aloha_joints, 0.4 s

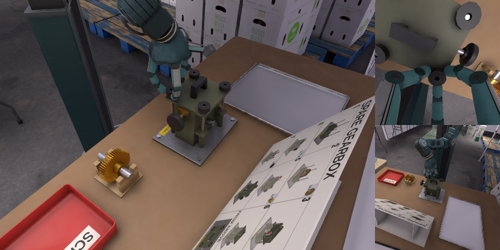R joints 83 18 79 38 -114 71, 188 -359 168, 1 0 -100, -80 -60 -1, 28, tips 0 -22 153, 19 11 153, -19 11 153. Torso joints 840. Base. Camera 120 -893 571, 14 69 -70, 98 -19 1
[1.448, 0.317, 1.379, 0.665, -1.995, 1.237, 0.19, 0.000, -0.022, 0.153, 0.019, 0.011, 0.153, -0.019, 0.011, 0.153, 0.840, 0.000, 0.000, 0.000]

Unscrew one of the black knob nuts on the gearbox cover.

[1.444, 0.314, 1.389, 0.661, -2.001, 1.246, 0.25, 0.000, -0.027, 0.152, 0.024, 0.014, 0.152, -0.023, 0.014, 0.152, 0.839, 0.000, 0.000, 0.000]
